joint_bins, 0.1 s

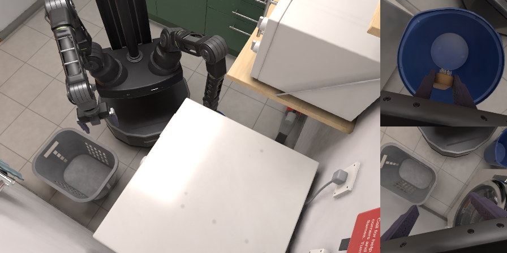R joints -87 16 -84 105 -4 74 4, 433 -198 748, 0 0 -100, 0 100 0, 110. L joints 10 46 -24 129 8 -7 35, 348 330 324, 8 3 -100, -93 36 -6, 35. Torso joints 215. Camera 1028 4 1810, -42 13 -90, 27 96 1

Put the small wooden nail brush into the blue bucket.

128 128 128 128 128 128 128 255 136 142 133 118 127 123 128 1 128
